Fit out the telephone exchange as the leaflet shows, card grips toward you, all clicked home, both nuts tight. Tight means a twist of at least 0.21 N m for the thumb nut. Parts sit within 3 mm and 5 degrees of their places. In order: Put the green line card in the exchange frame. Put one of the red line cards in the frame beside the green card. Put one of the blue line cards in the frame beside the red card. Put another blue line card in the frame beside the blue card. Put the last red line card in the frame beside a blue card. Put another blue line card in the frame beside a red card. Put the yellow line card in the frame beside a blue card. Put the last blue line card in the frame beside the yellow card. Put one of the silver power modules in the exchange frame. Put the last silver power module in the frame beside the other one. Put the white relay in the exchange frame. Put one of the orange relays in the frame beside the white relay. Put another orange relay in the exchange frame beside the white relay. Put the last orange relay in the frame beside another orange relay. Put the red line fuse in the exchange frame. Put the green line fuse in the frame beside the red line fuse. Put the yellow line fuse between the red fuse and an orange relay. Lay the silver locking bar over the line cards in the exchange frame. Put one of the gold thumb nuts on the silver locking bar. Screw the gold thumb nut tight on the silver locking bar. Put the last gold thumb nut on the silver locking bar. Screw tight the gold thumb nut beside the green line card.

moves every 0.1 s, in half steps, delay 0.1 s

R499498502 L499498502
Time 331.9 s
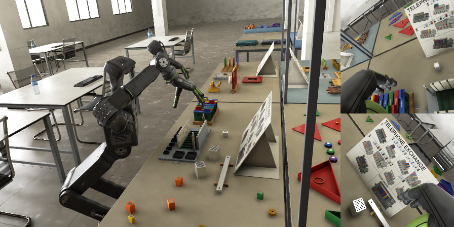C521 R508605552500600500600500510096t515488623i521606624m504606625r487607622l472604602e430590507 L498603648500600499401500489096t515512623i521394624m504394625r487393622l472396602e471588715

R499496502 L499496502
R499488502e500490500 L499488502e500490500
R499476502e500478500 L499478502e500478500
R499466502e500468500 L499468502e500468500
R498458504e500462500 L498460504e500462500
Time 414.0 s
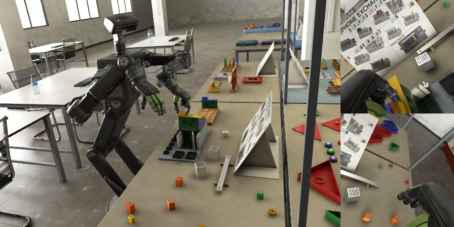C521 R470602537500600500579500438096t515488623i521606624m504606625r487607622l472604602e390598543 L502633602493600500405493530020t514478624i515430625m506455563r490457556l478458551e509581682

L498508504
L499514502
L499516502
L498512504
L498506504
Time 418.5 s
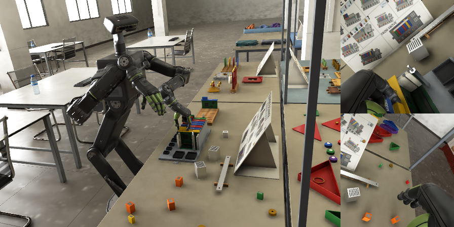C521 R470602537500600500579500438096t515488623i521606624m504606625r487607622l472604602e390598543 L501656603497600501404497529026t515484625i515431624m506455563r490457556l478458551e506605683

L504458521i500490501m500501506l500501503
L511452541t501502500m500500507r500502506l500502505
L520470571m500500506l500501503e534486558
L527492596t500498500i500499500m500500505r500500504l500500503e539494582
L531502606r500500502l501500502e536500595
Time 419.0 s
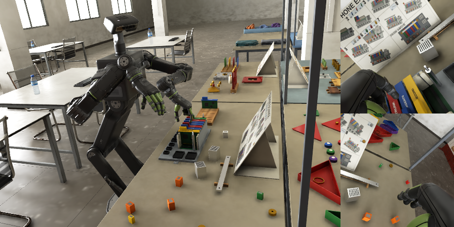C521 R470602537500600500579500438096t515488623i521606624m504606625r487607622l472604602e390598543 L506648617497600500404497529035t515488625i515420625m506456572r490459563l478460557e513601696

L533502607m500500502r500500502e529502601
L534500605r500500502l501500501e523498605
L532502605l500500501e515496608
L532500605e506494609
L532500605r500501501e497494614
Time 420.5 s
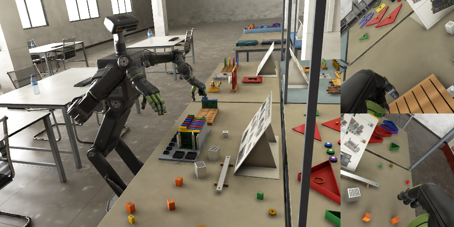C521 R470602537500600500579500438096t515488623i521606624m504606625r487607622l472604602e391599543 L533650702496600500405496530035t515488625i515419625m506456574r490460566l478461559e491590784

L532502605
L530502604
L530510599500500500500
L527522585
L515536552
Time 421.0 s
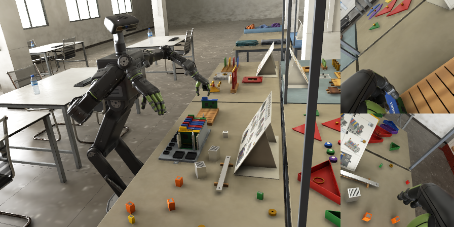C521 R470602538500600500579500438096t515488623i521606624m504606625r487607622l472604602e391599543 L541652727496600500405496531035t515488625i515419625m506456574r490460566l478461559e474585795

L504542521
L500528504
hold
hold
hold
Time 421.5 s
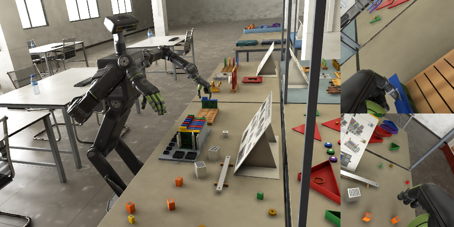C521 R470602538500600500579500438096t515488623i521606624m504606625r487607622l472604602e391599543 L542659732496600500405496530035t515488625i515419625m506456574r490460566l478461559e474585795

hold
hold
L499500497
hold
hold
hold
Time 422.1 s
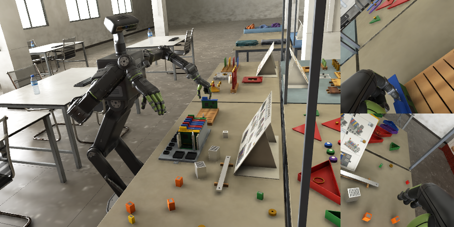C521 R470602538500600500579500438096t515488623i521606624m504606625r487607622l472604602e391599543 L542660731496600500405496530035t515488625i515419625m506456574r490460566l478461559e474586795

Lt500488500i500512500
hold
Lt500493500i500507500
Lt500497499i500504499m500500499r500500499
Lt501492498i501508498m500500497r500500497l501500498
Lt501488497i501512497
L497480501m500500497r500500497l501500497
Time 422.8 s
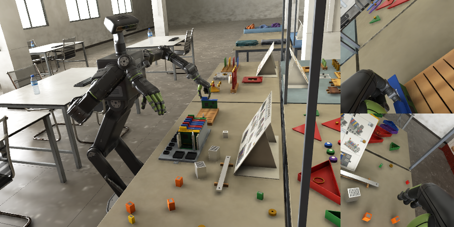C521 R470602538500600500579500438096t515488623i521606624m504606625r487607622l472604602e391599543 L542660731496600500405496530020t515478624i515429625m506456572r490460564l479460558e474586795

L497450501t500487497i501513497m500500497r500500497
L497424501t501488498m500500497r500500497l500500498
L498406499m500500497r500500497l500500498
L494404484m500500497r500500497l500499498
L486418461
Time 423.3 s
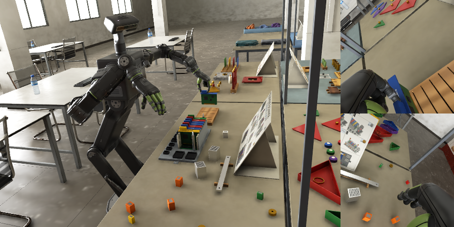C521 R470602538500600500579500438096t515488623i521606624m504606625r487607622l472604602e391599543 L542640730496600500405497530020t515478624i515430625m506456567r490460560l479460554e471583797

L478442434m500500497r500499498l500499498
Re500502500 L471464414501500503500e560504471
L469478404e574504459
L470484402t500488497m500499498r500499499l500499499e579502451
L468488402
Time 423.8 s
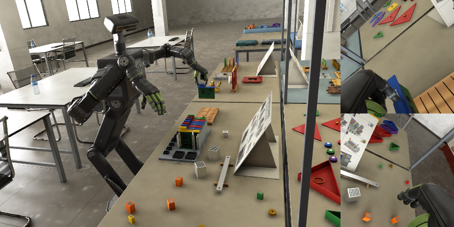C521 R470602538500600500579500438096t515488623i521606624m504606625r487607622l472604602e391599543 L535630710495600500405495530020t515478624i515430625m506456564r490460558l478459552e487583788

L467486404
L466484405r499499499
L464484405
L465486403
L468486402499500502500
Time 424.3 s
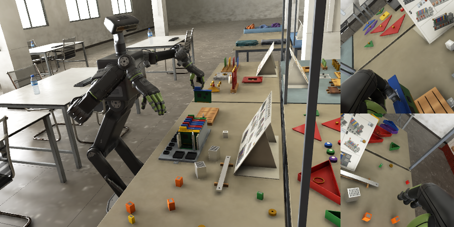C521 R470602537500600500579500438096t515488623i521606624m504606625r487607622l472604602e391599543 L526627680495600500405495530020t514478624i515430625m506455563r490458556l478458551e509584765

L470486402e554490393
L469488404e543488388
L466492405e533492386
L466494405e523494384
L469494404e513494386
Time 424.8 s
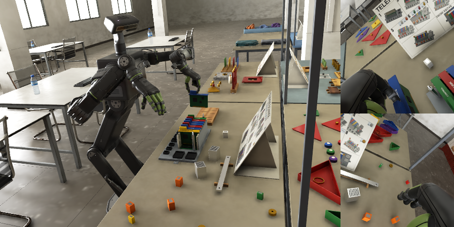C521 R470602537500600500579500438096t515488623i521606624m504606625r487607622l472604602e391599543 L518625656494600500405494530020t514478624i515430625m506455563r490458556l478458551e520582733

L469494404e504494389
L466492405
L466494405
L467496404
L466496405499502502500
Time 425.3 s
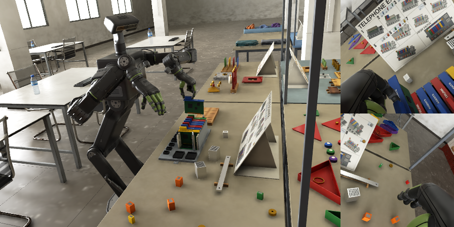C521 R470602537500600500579500438096t515488623i521606624m504606625r487607622l472604602e391599543 L509624626494600501405494530020t514478624i515430625m506455563r490458556l478458551e518581703

L466498405e466474405
L468498406e459452411
L470504411e455468416
L472514418
L479526441
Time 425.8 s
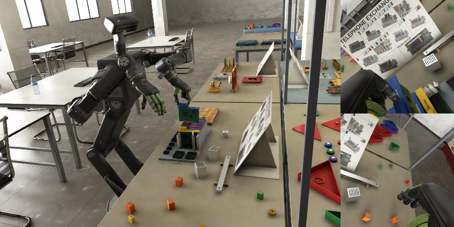C521 R470602537500600500579500438096t515488623i521606624m504606625r487607622l472604602e391598543 L501625602493600501405493531020t514478624i515430625m506455563r490458556l478458551e507575680

L490538472
L500536496
L500522504
L500508506
L498502504
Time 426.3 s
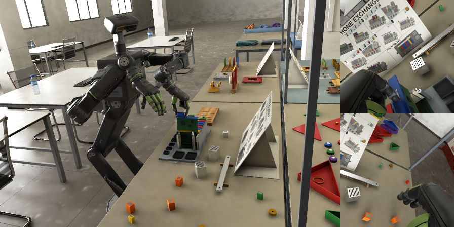C521 R470602537500600500579500438096t515488623i521606624m504606625r487607622l472604602e391598543 L499633596493600501405493531020t514478624i515430625m506455563r490458556l478458551e505580676

hold
hold
hold
hold
hold
L498496506
